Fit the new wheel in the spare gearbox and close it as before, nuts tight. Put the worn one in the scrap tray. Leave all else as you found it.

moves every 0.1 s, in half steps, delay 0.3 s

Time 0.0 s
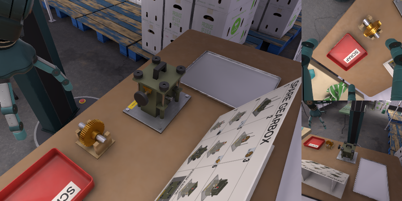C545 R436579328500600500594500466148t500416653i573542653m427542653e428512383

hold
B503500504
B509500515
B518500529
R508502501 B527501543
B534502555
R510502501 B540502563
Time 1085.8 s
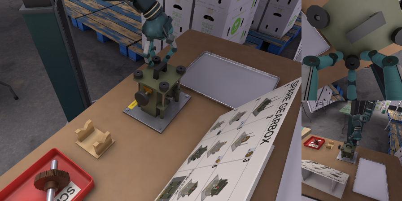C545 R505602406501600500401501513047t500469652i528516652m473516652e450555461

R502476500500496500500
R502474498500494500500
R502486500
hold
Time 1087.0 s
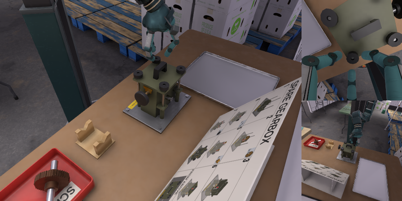C545 R507593404500600500400500498040t500471651i525515651m476514651e453554456

R549498464500466502500
R551500464500464500500
R546504468500468498500
R536510475502472498500
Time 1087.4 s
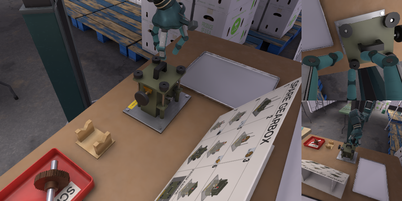C545 R516591398499600500404499472045t500469652i526515652m474515652e462551445

R525518484500474500500
R515526491500478500500
R510528495500482500500
R506526496500486498500
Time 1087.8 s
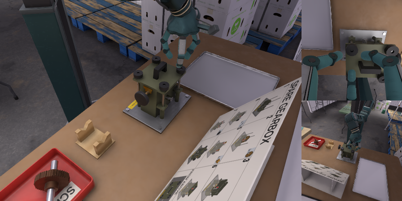C545 R524593392500600500413500451045t500469652i527515652m473516652e469546436

R502524498500488498500
R500524500500490500500
R500518502500492500500
R500508502
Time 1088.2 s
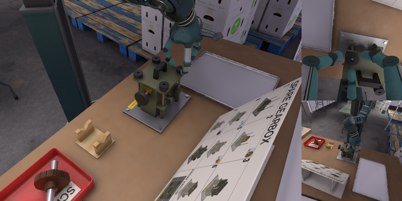C545 R526599391500600500420500441045t500469652i527515652m473516652e471544433

hold
hold
hold
hold
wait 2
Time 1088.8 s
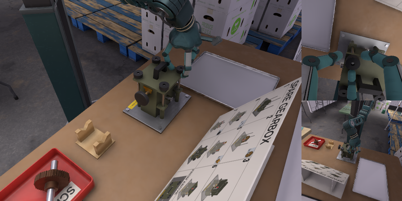C545 R526602392500600500422500438045t500469652i527515652m473516652e472544433

Rt500503500i498499500m502499500
Rt500509500i493496500m507496500
Rt500512500i490494500m510494500
Rt500505500i491495500m510494500
Rt500505500i496498500m504498500
Rt500501499
Rt500514494i485491492m514492492
Rt500523488i473484482m527484482
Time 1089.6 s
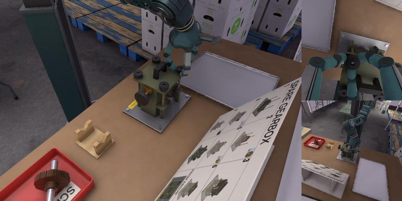C545 R526602392500600500422500438026t500479653i519511653m482511653e472544433

R500500498500504500500t500526485i468482476m531482477
R500500498498514500500t500523486i469482477m528484479
R498500496498526500500t500521488i471483479m527485481
R498498496500532500500t500520489i473484481m525486483
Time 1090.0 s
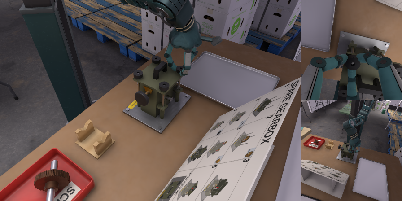C545 R526602392500600500422500438018t500484651i516509651m485509651e472544433

R498498496500530500500i473484482
R498500496500518500500t500519490m524487484
Ri473485482
hold
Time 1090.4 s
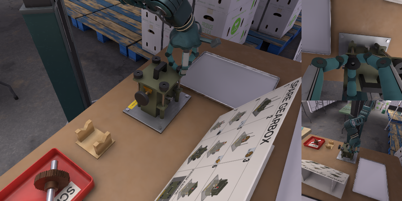C545 R526602392500600500411500454018t500484651i516509651m485508650e469546436

Rt500518490i475485483m523488485
Ri475486484m522488486
R498498496500504500500m522488486
R498500496500518500500m522488486
R498500496500528500500t500518491m522489487
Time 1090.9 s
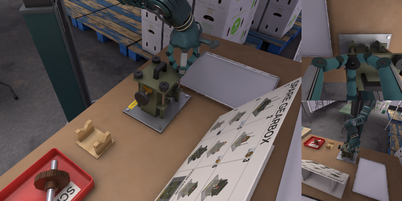C545 R526602392500600500409500458018t500484651i516509651m485508650e469546437

R498500496498532500500m522487486
R498500496498528500500
R498500496500516500500t500516491i476486485m519489487
R498500496500506500500t500515492i477487487m518490489
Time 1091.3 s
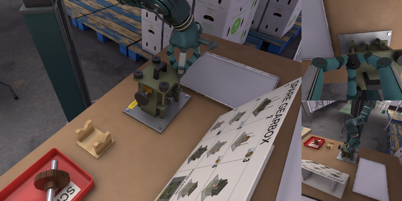C545 R526602392500600500404500472016t500485650i517510651m487508650e468547439

Rt500514492i478487487m517490489
Rt500514493i479488488m517490490
hold
R498500494500508500500t500513493m516491490
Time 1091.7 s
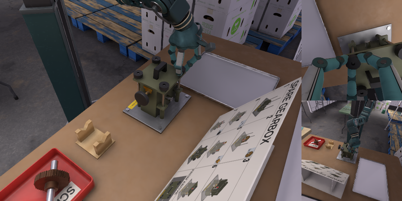C545 R526602392500600500402500481017t500485651i518510652m487508650e467548440

R498500494500520500500i479488488
R498500494500530500500i480488489m515491491
R498500494500534500500t500513494
R498500494498526500500
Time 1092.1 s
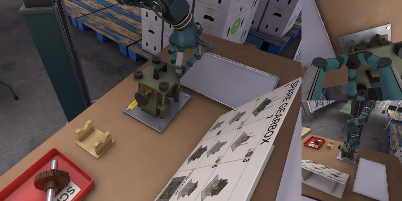C545 R526602392500600500401501486017t500485651i517510652m487508650e467548441

hold
Rt500512494i481489490
Ri482490490m514492492
Rt500511495i483490491m513493493
